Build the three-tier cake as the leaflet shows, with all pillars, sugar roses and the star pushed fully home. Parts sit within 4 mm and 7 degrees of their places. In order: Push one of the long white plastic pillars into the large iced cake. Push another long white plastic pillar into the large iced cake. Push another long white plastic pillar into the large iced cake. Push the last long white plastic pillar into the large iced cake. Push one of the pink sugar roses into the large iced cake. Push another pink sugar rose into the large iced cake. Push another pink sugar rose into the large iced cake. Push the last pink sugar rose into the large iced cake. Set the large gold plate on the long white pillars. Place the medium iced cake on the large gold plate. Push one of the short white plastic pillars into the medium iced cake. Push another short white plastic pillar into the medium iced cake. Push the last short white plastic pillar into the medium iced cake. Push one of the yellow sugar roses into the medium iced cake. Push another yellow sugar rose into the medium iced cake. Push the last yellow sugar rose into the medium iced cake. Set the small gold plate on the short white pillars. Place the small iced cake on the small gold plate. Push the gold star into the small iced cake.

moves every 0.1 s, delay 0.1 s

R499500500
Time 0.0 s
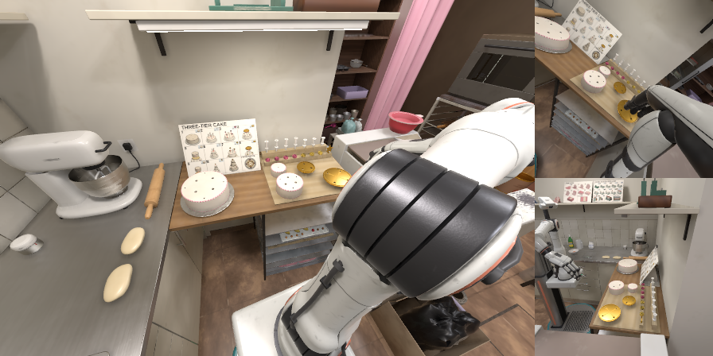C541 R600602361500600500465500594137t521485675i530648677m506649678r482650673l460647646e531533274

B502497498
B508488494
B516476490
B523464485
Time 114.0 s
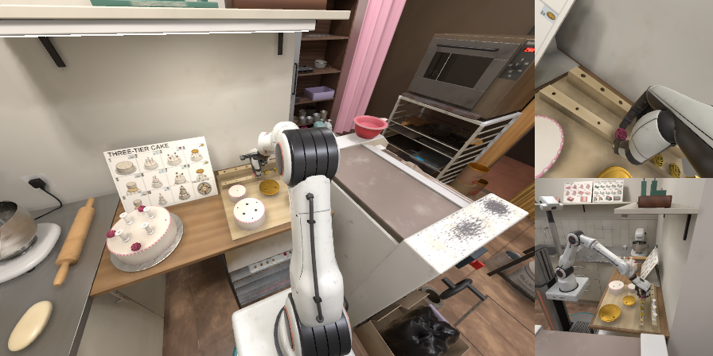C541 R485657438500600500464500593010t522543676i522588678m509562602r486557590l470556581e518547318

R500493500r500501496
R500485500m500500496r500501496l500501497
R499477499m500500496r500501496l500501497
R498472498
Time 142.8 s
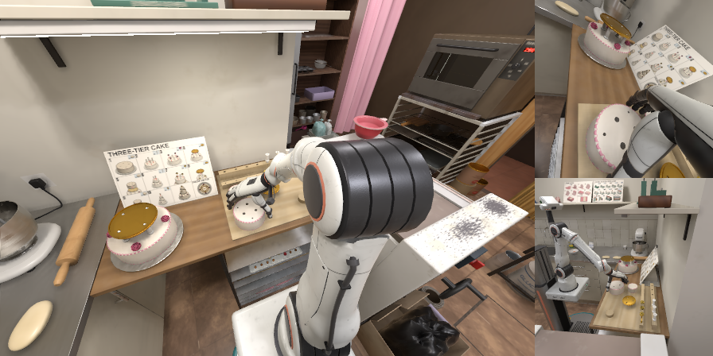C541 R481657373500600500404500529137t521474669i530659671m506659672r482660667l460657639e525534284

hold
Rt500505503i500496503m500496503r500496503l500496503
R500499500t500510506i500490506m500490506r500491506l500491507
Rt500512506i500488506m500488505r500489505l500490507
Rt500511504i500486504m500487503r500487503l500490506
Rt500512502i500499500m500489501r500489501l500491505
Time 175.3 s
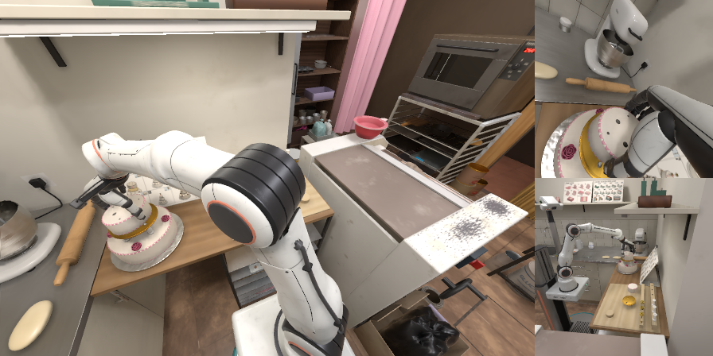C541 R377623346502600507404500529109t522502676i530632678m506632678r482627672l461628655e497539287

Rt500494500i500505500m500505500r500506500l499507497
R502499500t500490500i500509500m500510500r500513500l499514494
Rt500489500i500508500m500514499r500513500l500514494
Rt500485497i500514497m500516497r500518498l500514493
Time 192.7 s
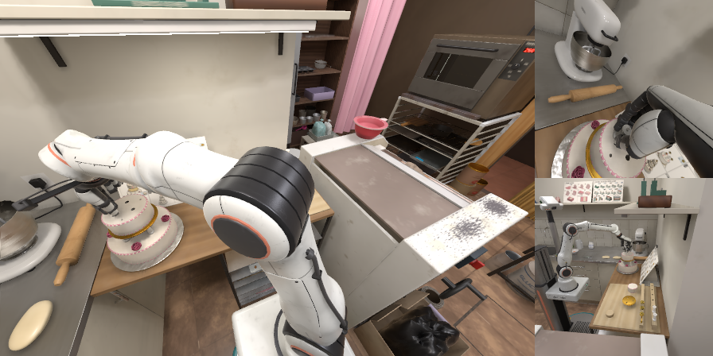C541 R373613340498600504417496556005t521552677i534577678m509579678r485560579l469560572e500538283

Rr500501501l501499501
Rt501504499i499498499m500498499r500500501
Rt500502500i500499500m500499500r500499500l500501500
Rt500500501i500501500m500501500r500500499
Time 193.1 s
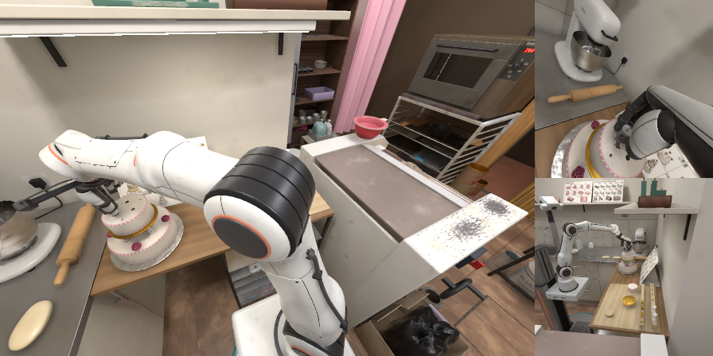C541 R374613340498600504417496556006t521551677i534577678m509579677r486560581l469559573e500538283

Rt500499500i500501500m500502500
Rt500498500i500502500m500502500
R501499500t500498499i500503500m500503500
Rt500495500i500508500m500506500r500499502l500499501
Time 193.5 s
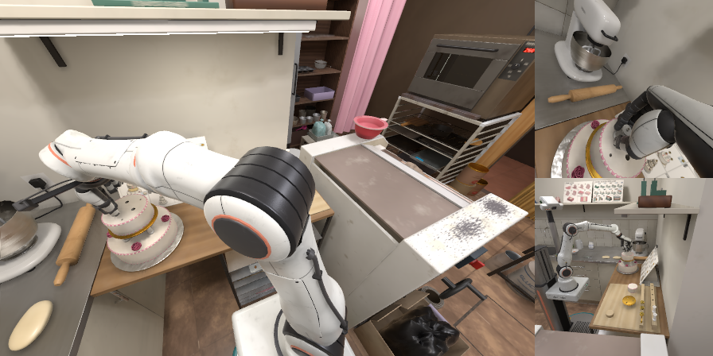C541 R374614341498600504417496556010t521549677i534579678m509581678r486561580l468560573e500538283

Rt500490500i500513500m500511500r500498506l501497504
Rt500486500i500516500m500514500l501497508
Ri500512500m500511500r500496506l501499504
Rr500497505l500500502
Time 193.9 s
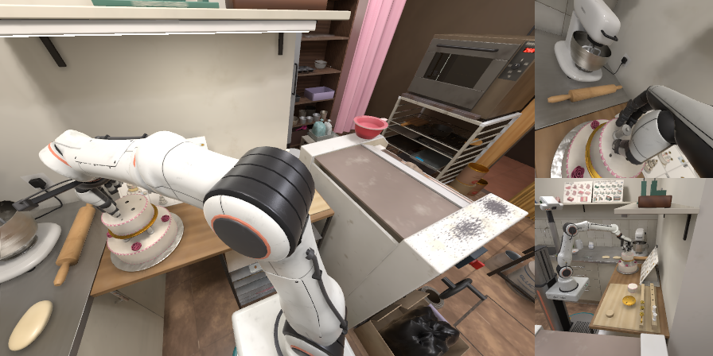C541 R373614341498600504417496556036t521537677i534595678m509595678r486558586l469557579e500538283

Rr500498504l500500502
Rr500500503
Rr500500502l501500502
R501498500r500501502l501500502
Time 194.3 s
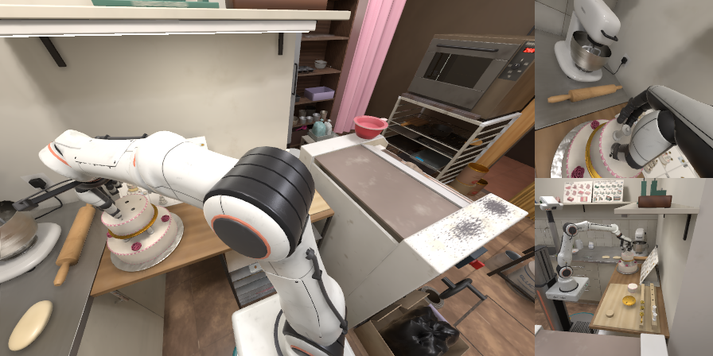C541 R373613341498600504417496556044t521534677i534599678m509598678r486556591l469557581e500538283

R501492500r500501502
R501485499r500501502l500499502
R501476500
R503472501
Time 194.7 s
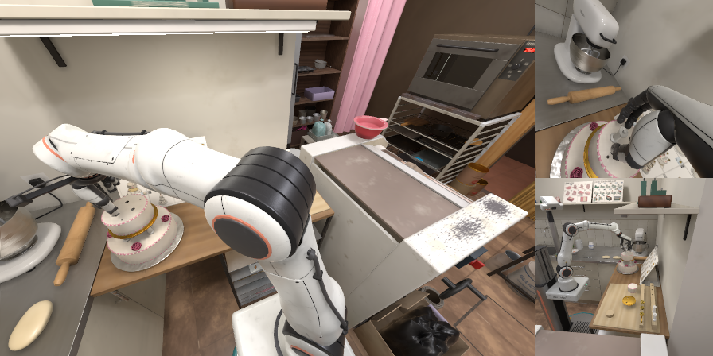C541 R373608341498600504417496556044t521534677i534599678m509598678r486557593l469556583e500537282

R509474507l501499501
R516481514
R526487522500502500500
R534491529500503500500
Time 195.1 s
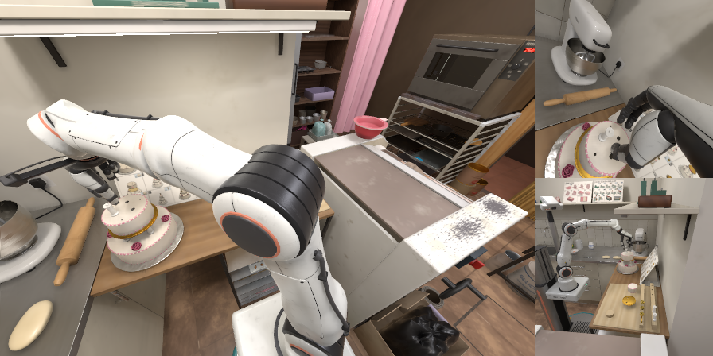C541 R380599347498600504418496557044t521534677i534599678m509599678r486557594l470555584e504536282

R539495533499504500500
R540497535499505499500
R540499537500505499500
R540500538500505499500
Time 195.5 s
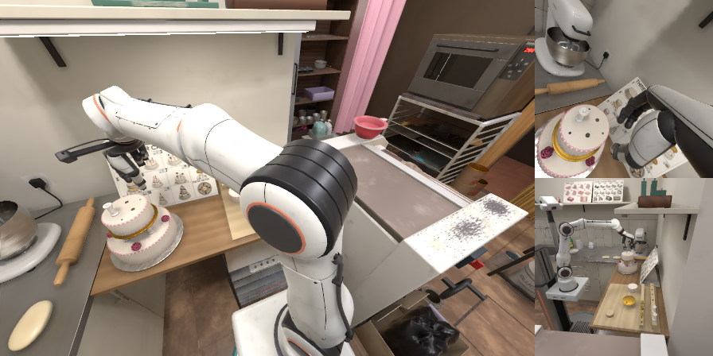C541 R396598362498600503422496562044t521534677i534599678m509599678r486557594l470555584e511535282

R542502537500506499500
R543504536500506499500
R542505534500505499500
R542504535500505499500
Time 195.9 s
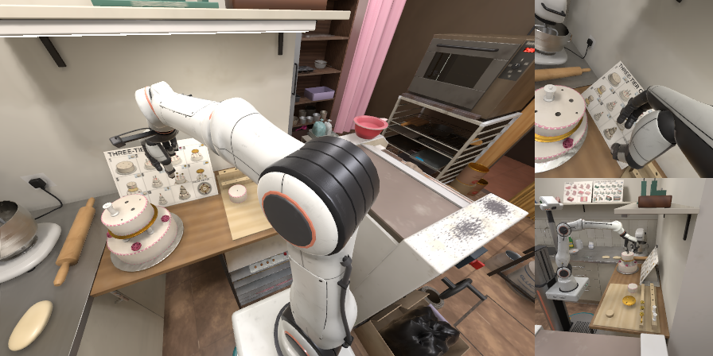C541 R414600378498600502427497569044t521534677i534599678m509599678r486557594l470555584e515534283

R540504535500505499500
R540505536500505499500
R540506538501505499500
R540505537501506500500
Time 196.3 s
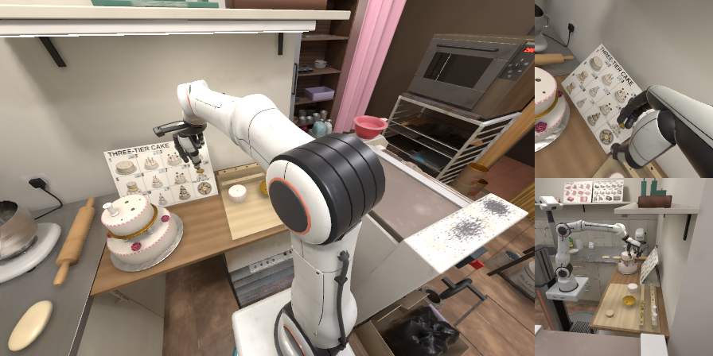C541 R431602395499600502432498574044t521534677i534599678m509599678r486557594l470555584e516535287

R540506534500506500500
R541506532500505499500
R541506532501505499500
R543507535501505499500
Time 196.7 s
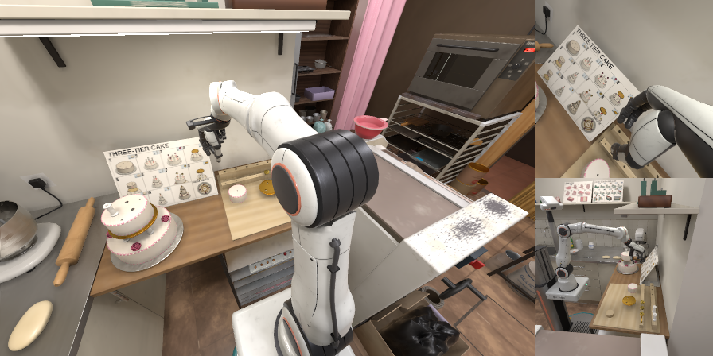C541 R449606410499600501439498579044t521534677i534599678m509599678r486557594l470555584e517536292

R540507536500505500500
R539508537500506500500
R539508536500506499500
R540508535501505499500
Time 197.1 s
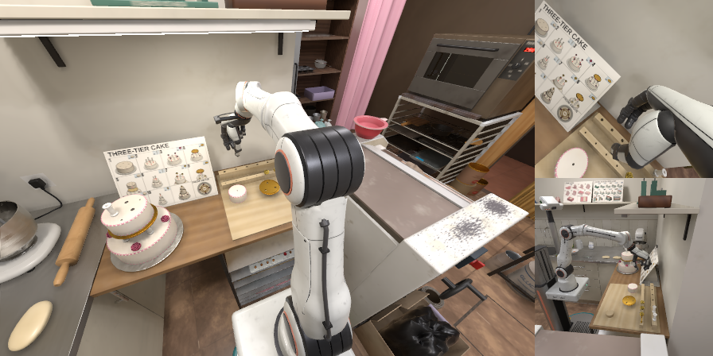C541 R466609426499600500445499584044t521534677i534599678m509599678r486557594l470555584e518539302

R541509534501505499500
R540510531501506500500
R538511532501506500500
R537512534501505499500
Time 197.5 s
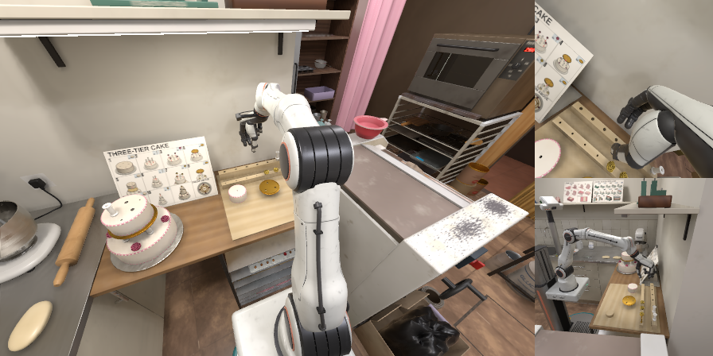C541 R483614441499600500452500588044t521534677i534599678m509599678r486557594l470555584e520544313

R536513535500505499500
R537515534501505499500
R538518533501505500500
R537520532501505500500
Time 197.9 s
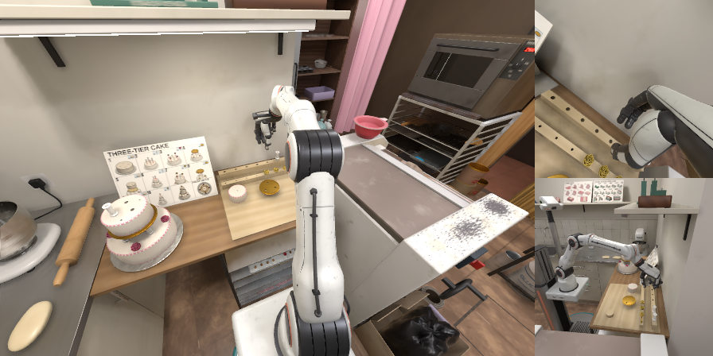C541 R500621457500600499458501591044t521534677i534599678m509599678r486557594l470555584e524552326

R534521529501505499500
R528520524501504499500
R522519518501503500500
R516519513
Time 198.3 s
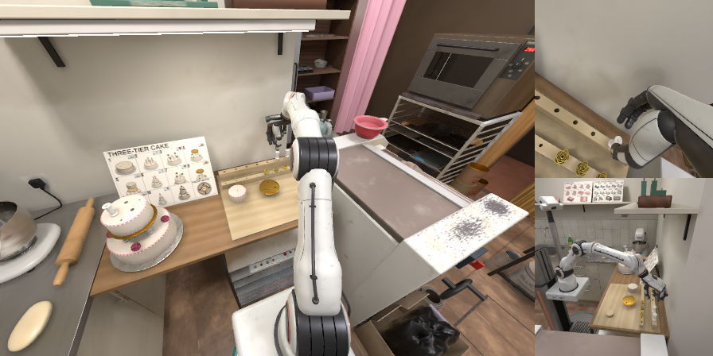C541 R512630468500600498464501593044t521534677i534599678m509599678r486557594l470555584e528562336

R508515507
R502508502
R500503499
hold
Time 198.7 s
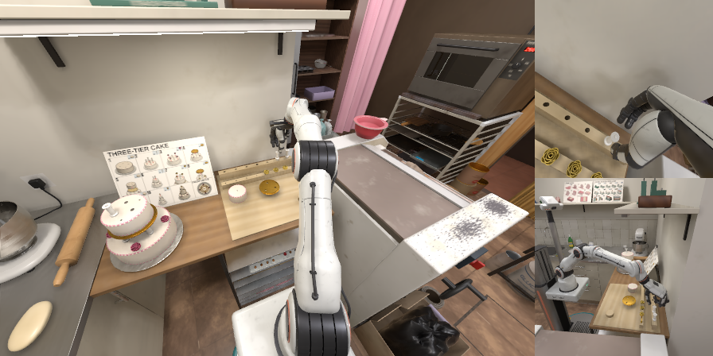C541 R515635470500600499464501593044t521534677i534599678m509599678r486557594l470555584e529564338

hold
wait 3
R499499498
hold
R499498499
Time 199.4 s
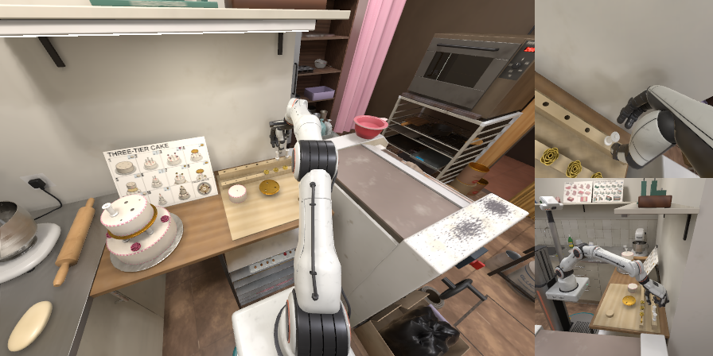C541 R515635470500600499464500593044t521534677i534599678m509599678r486557594l470555584e529564338

hold
hold
R500506499
R501514499
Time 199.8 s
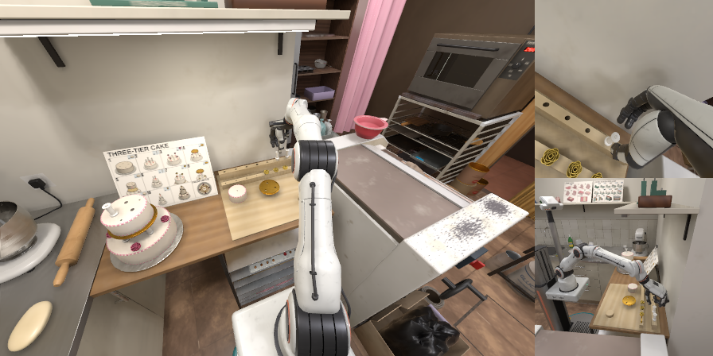C541 R514635470500600500464500593044t521534677i534599678m509599678r486557594l470555584e529564338

R501522499
R500524499
R500519499
R500511499
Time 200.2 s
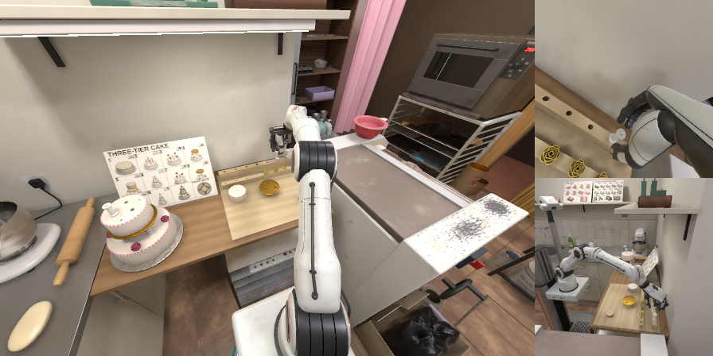C541 R514645470500600499464501593044t521534677i534599678m509599678r486557594l470555584e529566339

R501503499
R500500499
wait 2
Rt500505500i500495500m500496500
hold
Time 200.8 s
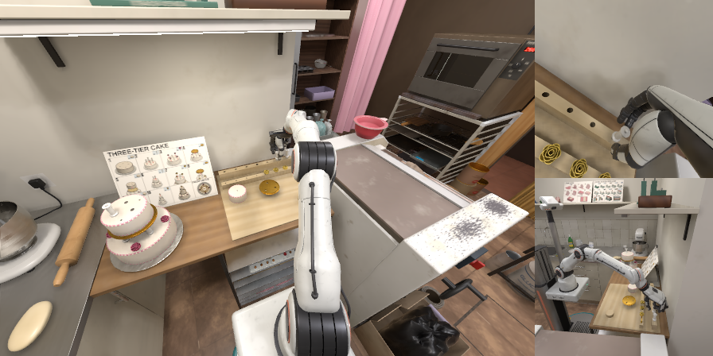C541 R515647470500600499464501593043t521534677i534598678m509598678r486557594l470555584e529566339

R501499500t500505500i500495500m500496500
Rt500504500i500495500m500496500
R500499499t500504500i500495500m500496500
Rt500504500i500495500m500496500
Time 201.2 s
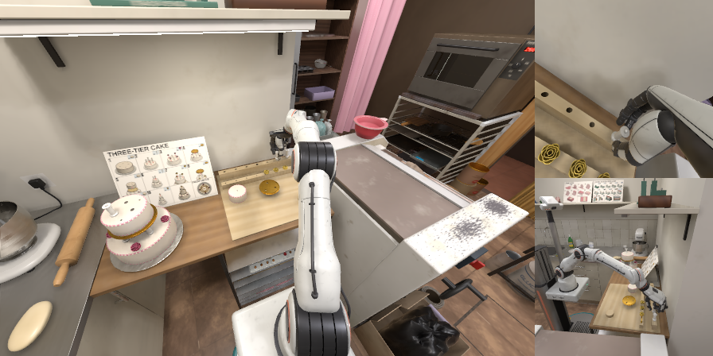C541 R515647471500600499464501593030t521541677i534591678m509593678r486557594l470555584e529566340

Rt500504500i500494500m500496500
Rt500504500i500494500m500496500
Rt500504500i499494500m500496500
Rt500504500i499494500m500496500
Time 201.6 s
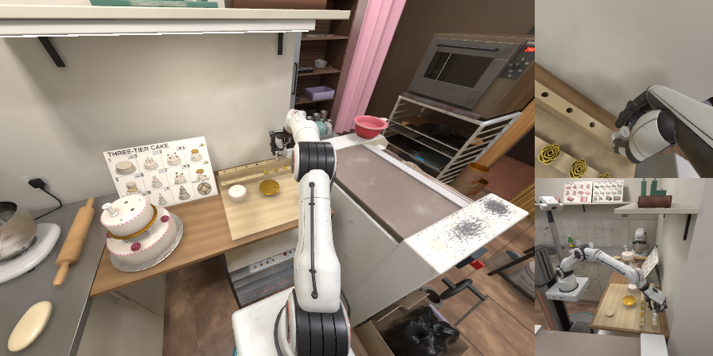C541 R515647471500600499464501593019t522546677i534584678m509587678r486557594l470555584e529566340

Rt500504500i500494500m500496500
Rt500504500i500494500m500496500
Rt500502500i500494499m500496500
Rt500499500i500499499m500495500
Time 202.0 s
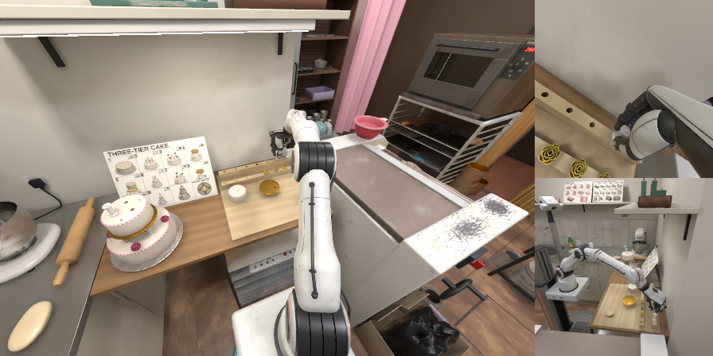C541 R515647471500600499464500593010t521549677i534578679m509582678r486557594l470555584e529566340

Rm500495500
Rm500495500
R501495499m500495500
R501488499t500505499i499499500m500500499
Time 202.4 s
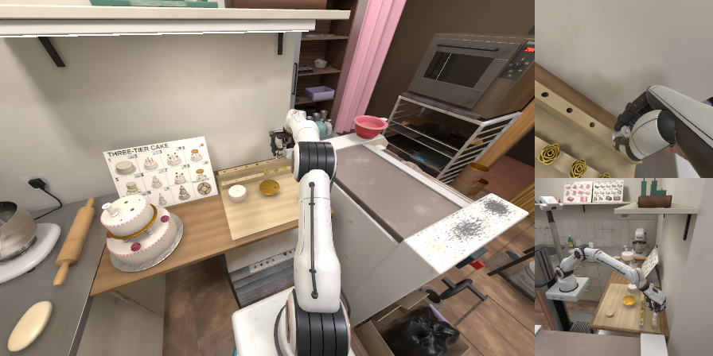C541 R515647471500600499464501593009t521547677i534577678m509577678r486557594l470555584e529566340

R500477499t500508498i499498500m500500499r500501497l500501497
R500467499t500507498r500500496l501500496
R497461496m500498499r500500496l501501496
R490461492t500505499i499497499m500497499r500500496l501501496
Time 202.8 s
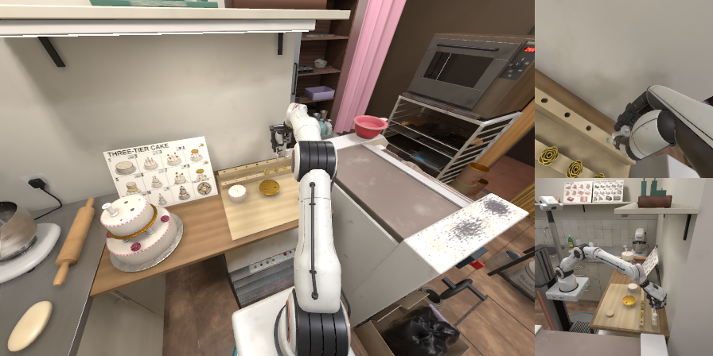C541 R515636471500600500464500593007t521550676i534578678m509578678r486557590l470556581e529564338

R480463485500498500500t500506498i499496498m500497498r500500496
R472467476500496499500t500507498m500496498r500501496l500501497
R466471470500495499500t501508498r500501496l500501497
R463474468500495500500r500501496l500501497
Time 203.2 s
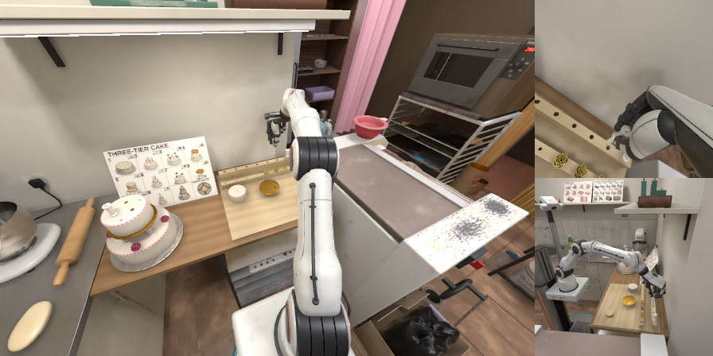C541 R505621463501600500461500592006t521550676i533577678m509577677r486557586l470557577e525555329

R463477468499495500500i499496499r499501496l500501497
R462479467499495500500l500501497
R462480467499494500500m499496498r499502498l500501498
R463480466499494500500
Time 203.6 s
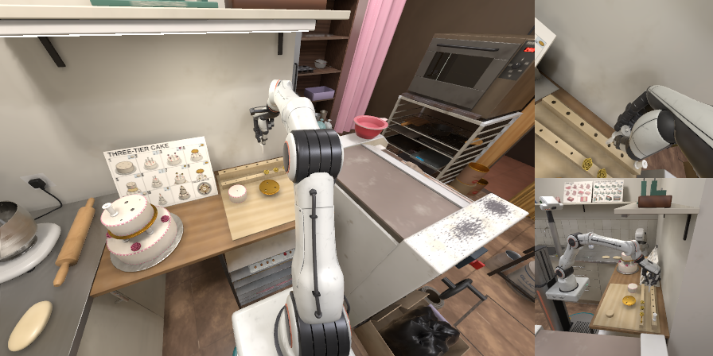C541 R489612449501600501454499589006t521550676i533577678m509577678r486558581l469559573e520546317

R462481465499494500500
R459483464499495501500r500502499
R459484465499495501500
R460484466499494500500
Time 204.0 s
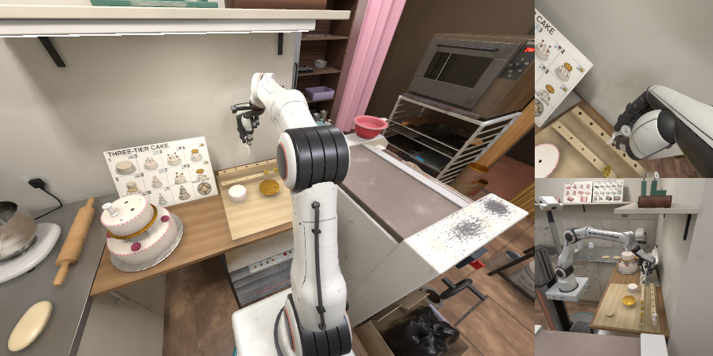C541 R472604434501600501447499585006t521550676i533577678m509577677r486560580l469559572e517541306

R459484467499494500500
R459485468499495501500
R459485467499495501500
R460485466499494500500
